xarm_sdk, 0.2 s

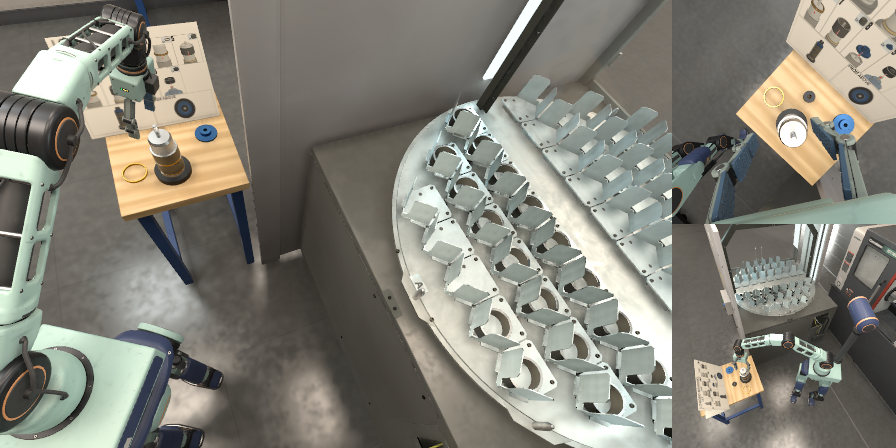R 157 -648 249, 21 0 -98, 3 -100 1, 91. Base. Camera -381 -42 1032, -3 -48 -88, -97 -18 14
arm.set_servo_cartesian([156.7, -647.9, 248.8, 179.6, -11.8, 2.1])
arm.set_gripper_position(558)
base.move(0.0, 0.0, 0.0)

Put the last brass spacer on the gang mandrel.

arm.set_servo_cartesian([200.7, -628.4, 235.8, 180.5, -5.6, 1.4])
base.move(-0.3, 0.0, 0.0)
